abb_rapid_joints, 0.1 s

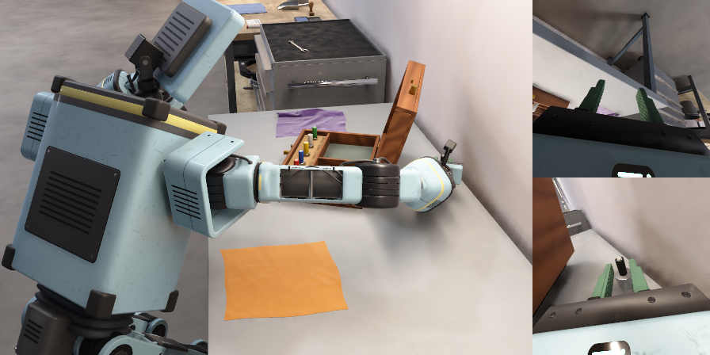R joints 126 65 -120 67 53 21 -135, 723 -523 54, 95 26 -17, 26 -97 0, 28. L joints 91 58 -45 125 69 -89 32, 519 254 73, 46 -20 -86, 40 92 1, 56. Torso joints 329. Base. Camera -744 -988 794, 71 53 -47, 58 -81 -4
T_ROB_R: MoveAbsJ [126.1,65.0,-120.2,67.3,52.7,20.6,-135.0], vmax, fine, tool0;
T_ROB_R: g_MoveTo 28.1;
T_ROB_L: MoveAbsJ [91.3,58.1,-44.7,124.7,69.4,-88.8,32.3], vmax, fine, tool0;
T_ROB_L: g_MoveTo 56.2;
Set_torso [329.3];
Set_base [0.0,0.0,0.0];

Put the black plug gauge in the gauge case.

T_ROB_R: MoveAbsJ [125.8,63.9,-120.2,65.9,52.6,20.7,-134.3], vmax, fine, tool0;
Set_base [0.1,0.1,0.0];
